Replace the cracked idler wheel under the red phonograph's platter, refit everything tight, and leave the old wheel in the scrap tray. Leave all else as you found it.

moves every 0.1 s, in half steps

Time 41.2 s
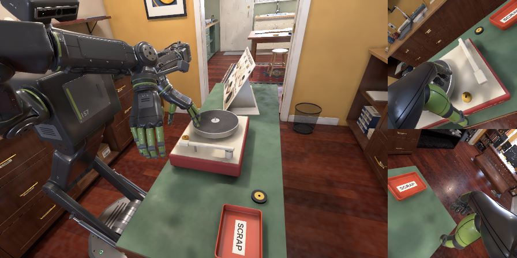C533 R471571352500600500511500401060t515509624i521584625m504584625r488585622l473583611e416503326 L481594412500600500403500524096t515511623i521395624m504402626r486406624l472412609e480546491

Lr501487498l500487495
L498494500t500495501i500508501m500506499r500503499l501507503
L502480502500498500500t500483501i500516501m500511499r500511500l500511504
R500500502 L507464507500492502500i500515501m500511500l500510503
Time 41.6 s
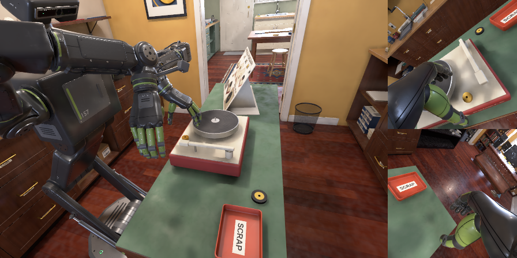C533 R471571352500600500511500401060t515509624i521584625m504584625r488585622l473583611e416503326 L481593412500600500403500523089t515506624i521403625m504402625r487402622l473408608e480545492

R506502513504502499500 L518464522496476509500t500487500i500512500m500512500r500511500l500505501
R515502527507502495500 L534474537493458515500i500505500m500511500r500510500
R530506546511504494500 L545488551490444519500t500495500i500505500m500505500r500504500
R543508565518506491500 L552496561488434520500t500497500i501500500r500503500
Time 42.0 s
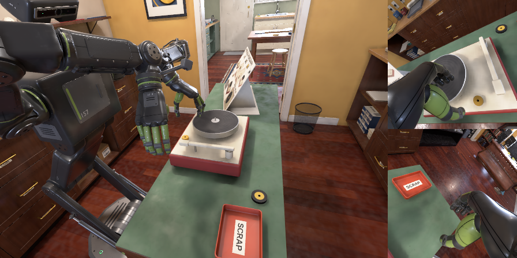C533 R475572357502600505509505401060t515509624i521584625m504584625r488585622l473583611e420504328 L488587419491599493401490494064t515493624i521414625m504414625r488414622l474417611e478544497

R551512577522508490500 L553498563485430517500t501489500i500505500m500501500e484504544
R552514581523510488500 L551494563481430515500t500499500i500501500m500501500
R552516581523510486500 L549494562479428514500t501489500i500506500m500504500
R552514581523510486500 L548498560479428512500t500504500i500499500m500502500l499496499
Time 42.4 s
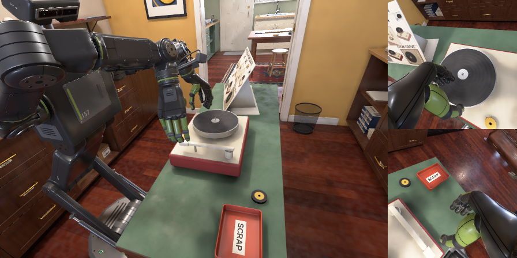C533 R487576376511597521503521402060t515509624i521584625m504584625r488585622l473583611e429510337 L500587433487595472420473446056t515487624i521417625m504415625r488415622l474417611e474545507

R552514581523512486500e536522549 L546502557478428508500
R552516583523512486500 L546504557477428504500
R552518583521512486500 L546506559480434500500l499497499
R550524579521512488500e539556544 L544508557482444499500
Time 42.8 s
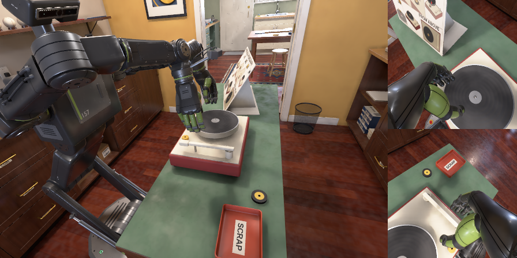C533 R500580396523591536497537407060t515509624i521584625m504584625r488585622l473583611e436515349 L511588446504588453459459419059t515490624i521416625m504416625r488415622l473415610e469549516

R543536565516508491500e541578532 L535512543490466500500
R532546547509506494500e534584525 L524514525496486499500
R519540528505504495500e523568519 L511508508
R510530514e514550513 L500502502
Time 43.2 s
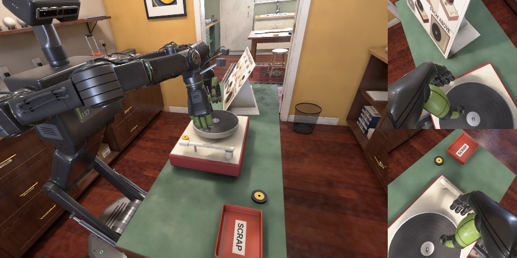C533 R508589407529586542494545411060t515509624i521584625m504584625r488585622l473583611e444531355 L518591452512585450473454416059t515490624i521416625m504416625r488415622l473416611e467550519

R501514506e507526507
hold
hold
hold
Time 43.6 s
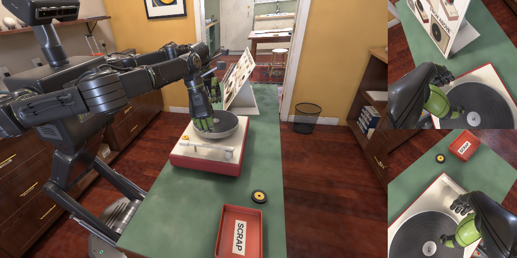C533 R508591409530586542494545411060t515509624i521584625m504584625r488585622l473583611e444535356 L518591453512586450472454416059t515490624i521416625m504416625r488415622l473416611e467550519

R502518500e505524505 L497518495
R506538503e509548508 L497540493
R503546507e508552510 L498548491
R500542510e504548509 L496544489
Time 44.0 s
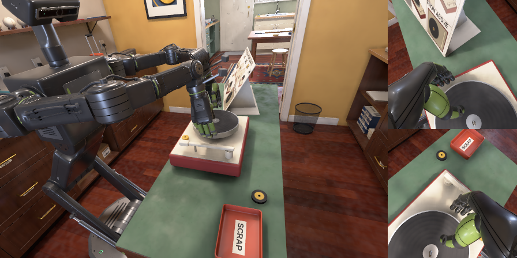C533 R510596409529586542494545411060t515509624i521584625m504584625r488585622l473583611e446542356 L518597452512586450472454416059t515490624i521416625m504416625r488415622l473416611e467553519

R499524516 L493522484
R500508520 L490504478
R500500520 L492498476
R501498518 L492498478
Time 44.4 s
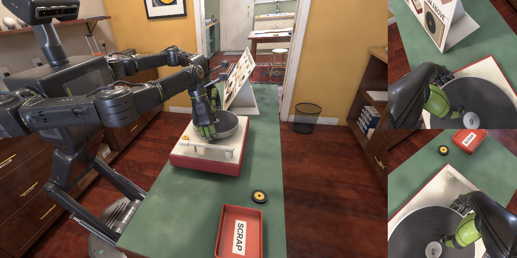C533 R510601413530586541494545411063t515509624i521587625m504587625r488585622l473583611e447546360 L517602448513586450472455415063t515490624i521413625m504413625r488415622l473416611e468554517

Rm500497500 L493500480
R498498512i500495501m500495500r500499500 L495498483i500506500m500506500
R498488510i500493501m500493500r500498500 L497488485i500508500m500508500r500502499
R498476510i500492501m500492500 L496474487i500509500m500509500r500503499
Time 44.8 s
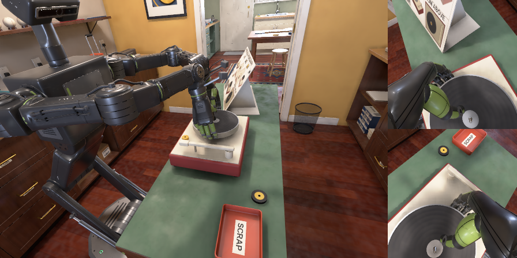C533 R511601414530587540494544410066t515509624i521590625m504590625r487587622l473583611e447545362 L517601448513586451473456415066t515490624i521410625m504410625r487413622l473416611e469554516

R498464510i500490500m500490500r500497500 L496462489i500510500m500510500
R496456509i500489500m500489500r500496500 L496456489i500512500m500512499r500504500
R496448509i500488500m501488500 L496448487i500512500m500512499
R496442509m501488499e500486512 L497440485i500513500m500513499e506474491
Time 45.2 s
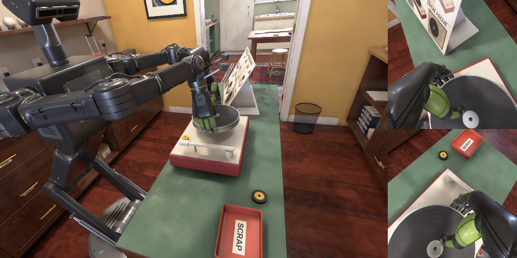C533 R511594413530587540494544410065t515509624i521589625m504589626r487586622l473583611e446541362 L517595448512586451473456415065t515491624i521411625m504411625r487414621l473416611e469551515

R498446510i499488500m500487499r501496499e494464511 L495444485i500513500m500513499r501503500
R498458512i499487499m500487498e495462515 L495456485i500514500m500514499
R497472514m500486498e498486512 L494472487i500514500
R495488515i500487499m500486498 Li500514500m500514498
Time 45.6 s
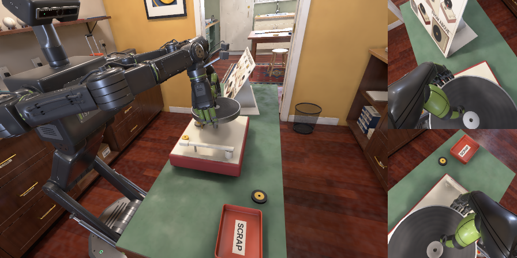C533 R511584413530587540493544410064t515509624i521587625m504588626r488585621l473584611e445536362 L517585448513586451473456414063t515491624i521413625m504413626r488416621l473416611e470547515

Ri500487500m500486498 Li500514500m500514498
Ri500487500m500486498 Li500515500m500515498r500501500
Ri499486500m500485498r500498501
Ri499486499 Li500515499
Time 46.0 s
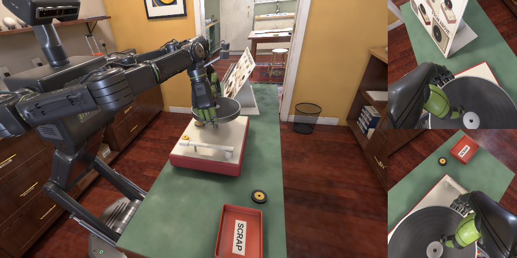C533 R511584412530587540493543410063t515509624i521586625m504587625r488584621l473584611e445536362 L517585448513586451473456414062t515491624i521414626m504414626r488416621l473416611e470547515

R493496513i499485499m501484498 L492494480i500515499m501515498r500500501
R486498501 L486494467i500516499
R477498483506500499500m501485497 L479492449496506501500m501515497l499497499
R465498461506502499500m500485497r501500500 L469494425496510501500m500516497r500499500
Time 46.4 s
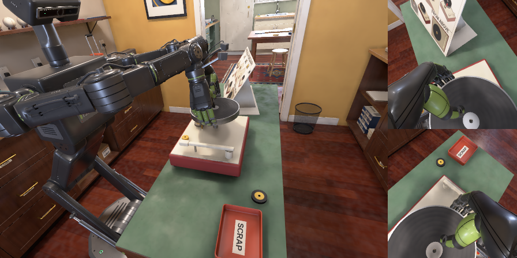C533 R509584409530587539492543410062t515509624i521585625m504586625r487583622l473584611e445535357 L516584445512587451473456414061t515491624i521415626m504414626r488416622l473416611e471547512

R455496445504504499500i500485499m500484497l500499500 L460496407496512499500i500516499
R453494438504506499500l499503499 L458496399496512501500l499496499
R455494439506506499500 L460494399496510501500
R457496439506504499500 L460496401494510501500m500516497
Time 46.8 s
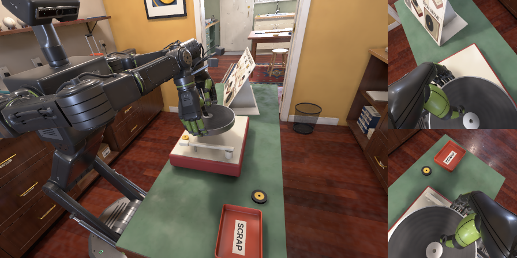C533 R500584392533587538487544411061t515509624i521585625m504585625r488584622l473582611e440535339 L509584427509587452468457416061t515491624i521415626m504415625r488415622l473415610e477547500

R457496439504504501500r499500500 L457496402494512501500e522488427
R455496439504504501500m501484497 L457496404496512501500i499517498l500497499e517472430
R455496439506504499500r499501500 L459496405496510501500m500517497e514472425
R457496437506506499500i500484499 L459496403494510501500
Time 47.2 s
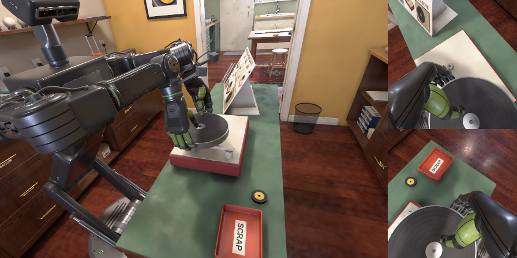C533 R491584375534587536483544412061t515509624i521585625m504585625r487584622l473583611e431535323 L502585410506587451463457418059t515491624i521416625m504416625r488415622l473414610e481542486

R457496435504506499500r500501500 L458496400494512501500l499498499
R459494437504504499500m500484497 L455494402494512501500
R460494440504504499500i499484499 L453494404496510501500i500515499
R460496440504506499500 L453496404495510503500m501515497l500498499
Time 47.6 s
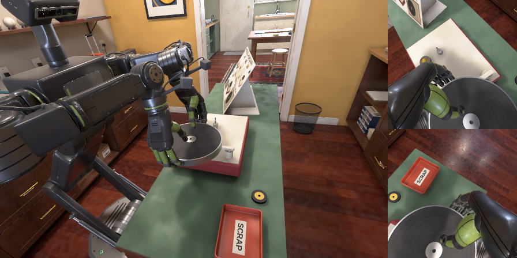C533 R482584357536587534477544413061t515509624i522585625m504585625r487585622l473583611e419536309 L495585392503587451459457420059t515491624i521417625m504416625r488415622l473415610e483542469

R460498442504506499500 L453496402493512503500l499497499e490494413
R460498442504504499500m501483497 L453496402494512501500i500515499
R462496442504504499500 L453494402494510501500i500515499m500515498l499496499
R462496442505504497500 L451496401493510503500
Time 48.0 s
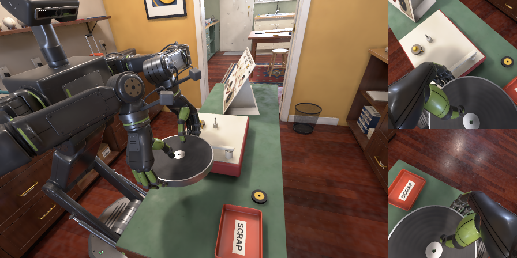C533 R472585340537587532471544415061t515509624i521585625m504585625r487585622l473583611e405538298 L487585373500587452454457422060t515491624i521416625m504416625r488415622l473416611e480540451

R462498444505504497500 L451500403493512503500e470496413
R465510449504504499500 L452510408493512503500e466484422
R470524454504504499500i499483499 L455524416493510503500e466490433
R480546468503502496500 L462546434493508503500
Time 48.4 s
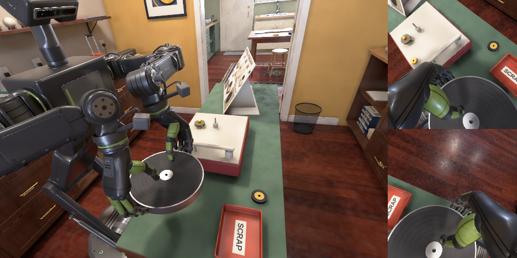C533 R464588324539587530467544417061t515509624i521585625m505585625r487585622l473583611e390541292 L480588356497588452450457425060t515491624i521415625m504415626r488415622l473414610e474538435

R488564486503500496500 L468564451493508503500m501516497
R498572502m500482497 L479574470e492556478
R504574513505498497500e496524497 L485578483
R505576517e504522501 L486578487m500516497e494560489
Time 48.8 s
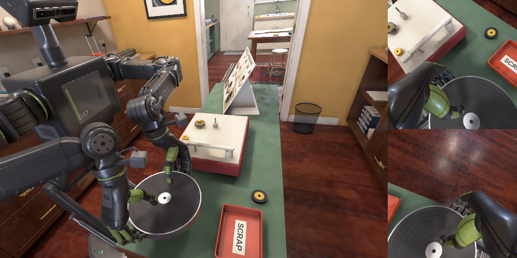C533 R461604319539587529466544417060t515509624i521584626m504584625r487585622l473583611e386547290 L479605351496587452449457426060t515491624i521415625m505415625r488415622l473414610e472548431

R503574519i500484498 L485574485e491570492
R503562517m500484497 L483562485i500516499e489562492
R503548517 L482546486e489546492
R507532520 L484530487
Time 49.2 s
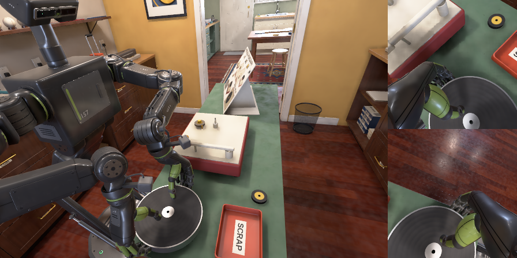C533 R461618318539587529465544417059t515509624i521582625m504583625r487585622l473583611e386552290 L478619351496587451449457426060t515491624i522416626m504416625r488415622l473414610e471560431

R508520522 L484518487i499516498
Ri499486499m500486498 L482506486
R507498520i499487499 L482500488m500515497
R504498513m500487498 L485498493
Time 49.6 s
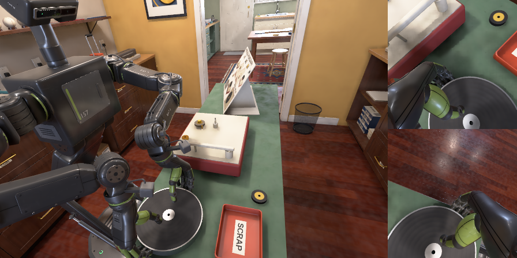C533 R461621319539587529465543417059t515509624i520582625m503582625r487585622l473583611e386553290 L479622351497587452448457426058t515491624i521417625m504417625r488415622l473414610e471562431

R501498506m501487498 L492498500i499514499
R496496497i500489499m501489498 L498496510i499512499m500512498
R492492490i501491499 L503494517m500509498
R492484490i501495500m501494499 L505484515i500506500m500505499
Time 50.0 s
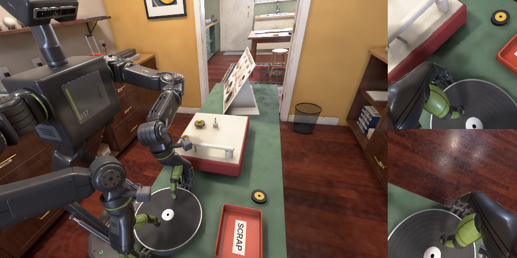C533 R460621316540586531467545417050t515509624i520574625m504574624r487585622l473584611e383553290 L479622354495586450448455427049t515491624i520426625m504427623r488415622l473414610e473563434

R493474495i501500500m501500500 L504472511498500500500i501501500m500500501
R494452497i500507501m500506501 L503452507i501496501m500491502
R498434500i500510501m499511502 L499436504i501490501m500488502
R500440502i500509500m499510501 L500440502i500489500
